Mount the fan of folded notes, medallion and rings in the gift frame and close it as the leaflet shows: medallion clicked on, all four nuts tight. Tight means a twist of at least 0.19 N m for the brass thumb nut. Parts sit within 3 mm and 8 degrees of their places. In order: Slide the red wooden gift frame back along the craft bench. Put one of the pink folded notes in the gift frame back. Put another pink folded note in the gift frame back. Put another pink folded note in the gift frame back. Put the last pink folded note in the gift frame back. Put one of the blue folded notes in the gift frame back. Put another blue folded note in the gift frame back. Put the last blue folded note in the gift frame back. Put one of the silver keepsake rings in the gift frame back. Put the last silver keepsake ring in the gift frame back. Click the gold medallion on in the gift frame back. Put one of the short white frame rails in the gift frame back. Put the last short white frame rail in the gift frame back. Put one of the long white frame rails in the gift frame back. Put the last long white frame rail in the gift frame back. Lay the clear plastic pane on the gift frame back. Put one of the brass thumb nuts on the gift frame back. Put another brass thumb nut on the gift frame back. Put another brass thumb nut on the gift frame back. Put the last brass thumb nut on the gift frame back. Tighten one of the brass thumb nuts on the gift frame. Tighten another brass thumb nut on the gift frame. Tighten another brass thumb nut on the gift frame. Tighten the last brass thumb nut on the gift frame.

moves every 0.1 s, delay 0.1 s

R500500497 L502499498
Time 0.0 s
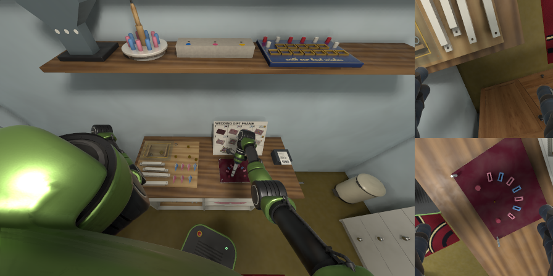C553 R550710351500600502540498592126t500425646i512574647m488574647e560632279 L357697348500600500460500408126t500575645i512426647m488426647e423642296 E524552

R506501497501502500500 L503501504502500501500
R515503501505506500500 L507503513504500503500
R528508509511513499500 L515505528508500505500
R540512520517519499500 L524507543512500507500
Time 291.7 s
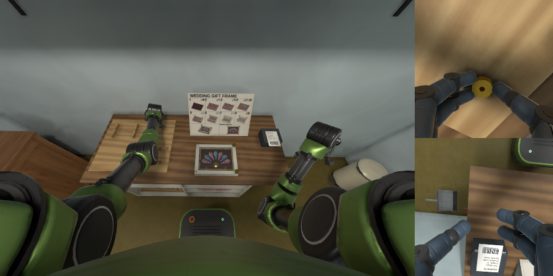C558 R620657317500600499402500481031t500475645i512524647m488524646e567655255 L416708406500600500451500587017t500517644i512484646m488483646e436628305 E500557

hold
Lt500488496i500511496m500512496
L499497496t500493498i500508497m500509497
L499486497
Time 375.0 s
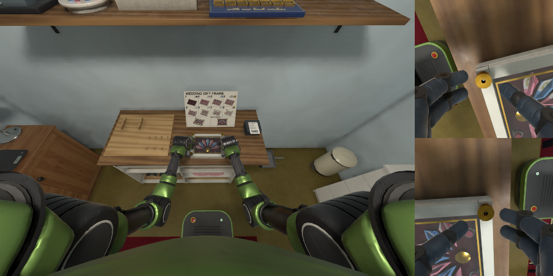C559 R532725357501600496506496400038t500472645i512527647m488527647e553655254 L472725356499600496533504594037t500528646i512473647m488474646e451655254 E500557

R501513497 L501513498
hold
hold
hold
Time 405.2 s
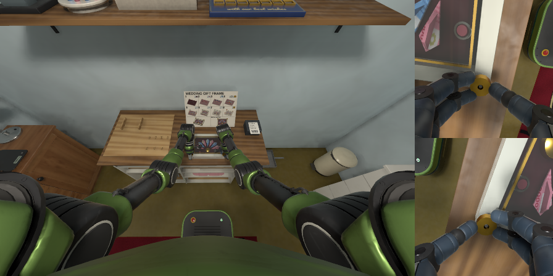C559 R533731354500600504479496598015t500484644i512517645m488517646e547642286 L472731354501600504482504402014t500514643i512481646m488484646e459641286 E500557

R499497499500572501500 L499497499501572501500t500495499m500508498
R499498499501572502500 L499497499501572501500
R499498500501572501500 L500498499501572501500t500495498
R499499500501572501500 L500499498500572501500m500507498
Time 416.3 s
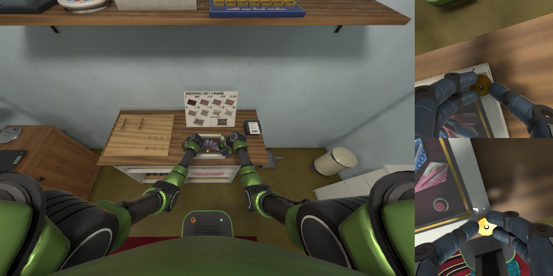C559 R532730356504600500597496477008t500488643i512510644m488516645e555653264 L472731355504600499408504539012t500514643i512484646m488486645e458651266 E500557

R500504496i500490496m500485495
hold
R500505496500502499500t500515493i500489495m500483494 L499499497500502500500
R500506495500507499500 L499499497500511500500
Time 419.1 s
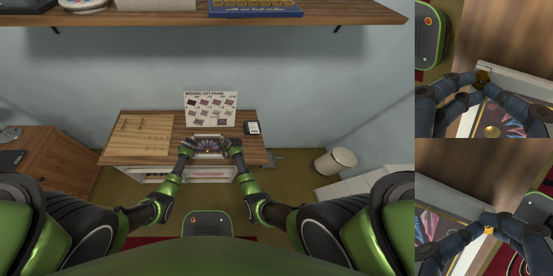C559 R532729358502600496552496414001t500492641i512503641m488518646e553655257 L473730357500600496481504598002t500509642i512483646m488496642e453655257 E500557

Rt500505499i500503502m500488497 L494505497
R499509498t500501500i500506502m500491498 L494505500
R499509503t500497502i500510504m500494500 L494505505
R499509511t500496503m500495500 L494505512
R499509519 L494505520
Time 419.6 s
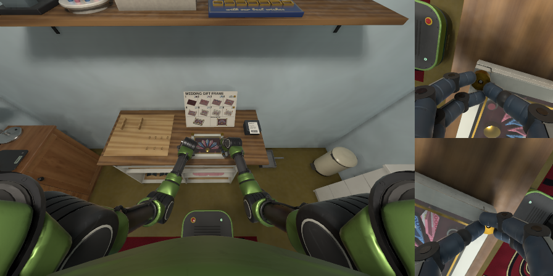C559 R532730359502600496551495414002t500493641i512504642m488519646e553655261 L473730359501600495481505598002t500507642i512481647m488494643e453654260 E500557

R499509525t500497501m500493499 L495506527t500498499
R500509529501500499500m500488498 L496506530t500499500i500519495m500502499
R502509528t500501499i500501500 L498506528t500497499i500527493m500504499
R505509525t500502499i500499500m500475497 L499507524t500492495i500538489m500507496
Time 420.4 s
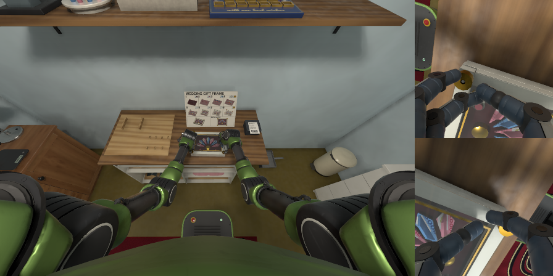C558 R531729370503600491550491414017t500492642i512511644m488541648e552650275 L472729370500600492481508598001t500499638i512466648m488495642e456650274 E500557

R502510502t500503499i500497499m500469495
Rt500502499m500470495 Lt500497498i500529491m500506497
Ri500499500m500475496 Lt500499499i500524493m500505498
Rt500490502i500509502m500481497 Lt500510504i500515496m500494501
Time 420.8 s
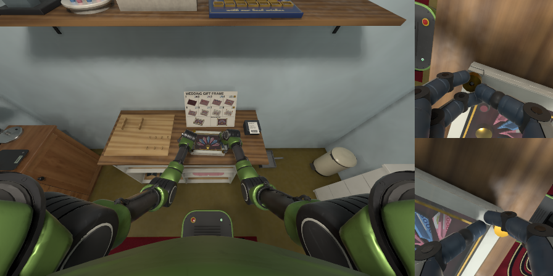C558 R532729371503600492550492414010t500495641i512508644m488536648e552650275 L472730370500600493481507598000t500499637i512475647m488495642e456650274 E500557

Rt500475504i500522503m500494499 Lt500526507i500498499m500477504
Rt500471504i500526503m500502499 Lt500532507i500488499m500469504
Rt500476502i500522501 Lt500530504i500489499m500469503
Li500492499m500470503
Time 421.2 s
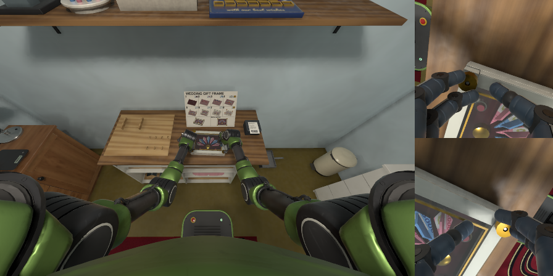C559 R532730370503600492550492414049t500470645i512529647m488542645e552650274 L472729371500600495481505598035t500526645i512465646m488483643e456650272 E500557

Rm500494502 L501505494500500500500i500495500m500469503
Rt500498500i500502500m500492502 Lm500468503
Rm500491502 Li500499501m500465502
Rm500491502 Li500501500m500467501
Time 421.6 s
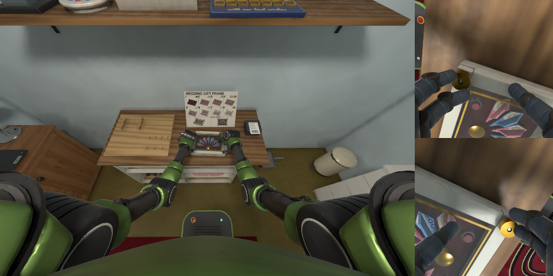C559 R532730369503600493550493414062t500461646i512538647m488542645e553650272 L473729370501600495481505598058t500539645i512459646m488468644e456650271 E500557

Rm500491502 Li500503500m500483500
Lm500509501
R503503499m500491503 L501496500m500517501
R504493499 L500485499m500515501
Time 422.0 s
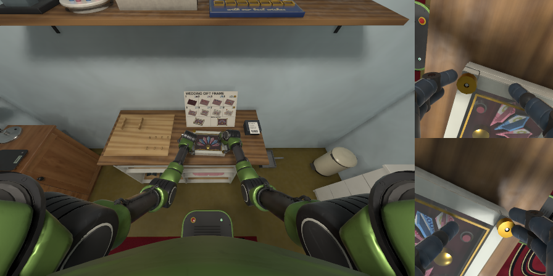C559 R532730370503600493550493414061t500461646i512538647m488541646e553650272 L472731370500600495481505598066t500539645i512461646m488450646e456651271 E500557

R506478496m500490502 L497472496m500508500
R513461491m500491500 L490457489
R519447483m500498499 L482447482m500502500
R526444476m500504499 L474444475
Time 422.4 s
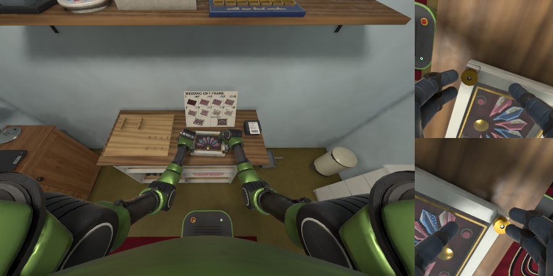C559 R534721367502600495551494414057t500461646i512538647m488532648e554653263 L470720366500600495481505598061t500539645i512461646m488461646e453653262 E500557

R529448473m500506499 L470449473
R527458476 L472459476
R522470482 L478470482
R514484490 L487484490
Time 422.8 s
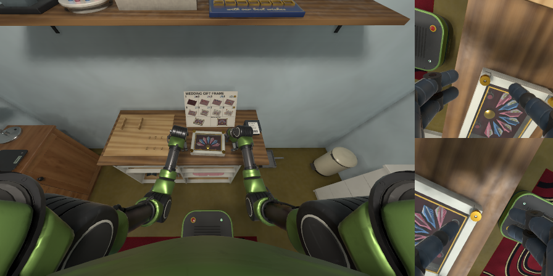C559 R543703360502600496551496414060t500461646i512538647m488537647e557655257 L461702360501600496481504598060t500539645i512461646m488462647e451655256 E500557

L494494495
R502499498
hold
hold
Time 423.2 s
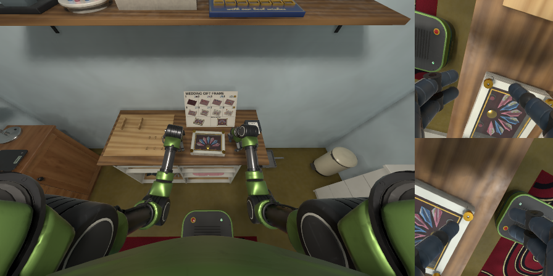C559 R546700358502600496551495414060t500461646i512538647m488538647e557655255 L458699357500600495481505598060t500539645i512461646m488462647e450655254 E500557

hold
hold
hold
L501502500
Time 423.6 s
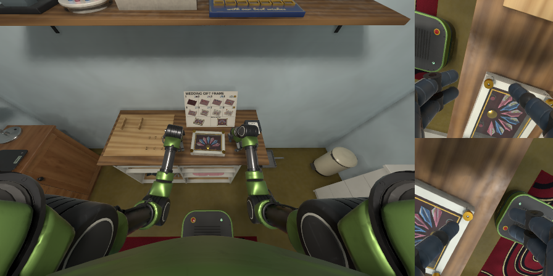C559 R546700358503600496551495414060t500461646i512538647m488538647e557655256 L459699357500600495481505598060t500539645i512461646m488462647e450655254 E500557

hold
hold
hold
hold
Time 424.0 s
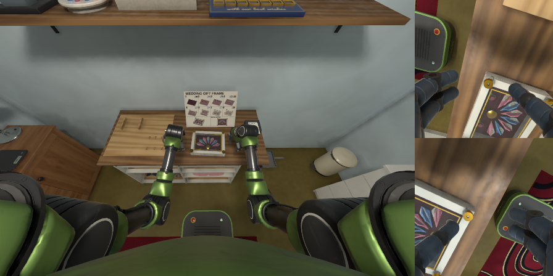C559 R546700358503600496551495414060t500461646i512538647m488538647e557655255 L459700358500600495481505598060t500539645i512461646m488462647e450655254 E500557

hold
hold
hold
hold
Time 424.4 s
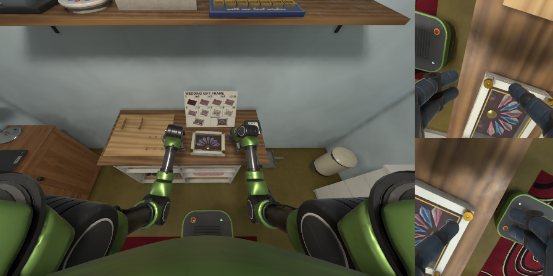C559 R546700358503600496551495414060t500461646i512538647m488538647e557655256 L459700358500600495481505598060t500539645i512461646m488462647e450655255 E500557

hold
hold
hold
hold
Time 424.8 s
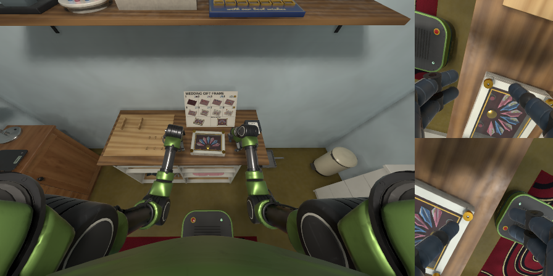C559 R546700358503600496551495414060t500461646i512538647m488538647e557655255 L459700358500600495481505598060t500539645i512461646m488462647e450655255 E500557

done
